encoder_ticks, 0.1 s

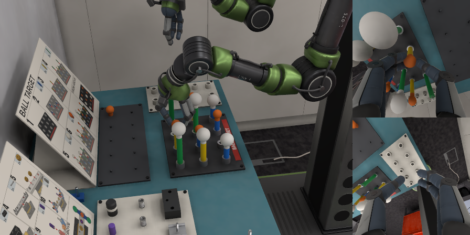R joints -7 11 122 34 -105 141, 497 -113 206, 0 0 -100, -45 -89 0, 26, tips 0 -22 146, 12 21 147, -12 21 147. L joints 7 5 112 25 -85 144, 532 230 111, 1 1 -100, 83 -56 0, 17, tips 0 16 144, 12 -17 146, -12 -17 145. Torso joints 697. Base. Camera 616 1215 843, -7 -81 -59, -99 12 -4
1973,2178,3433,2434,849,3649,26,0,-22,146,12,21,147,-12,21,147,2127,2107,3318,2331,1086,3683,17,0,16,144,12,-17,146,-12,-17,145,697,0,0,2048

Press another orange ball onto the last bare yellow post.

1972,2180,3432,2434,847,3650,26,0,-22,146,12,21,147,-12,21,147,2128,2103,3313,2331,1089,3682,2,0,7,140,12,-10,144,-12,-10,143,696,0,0,2048
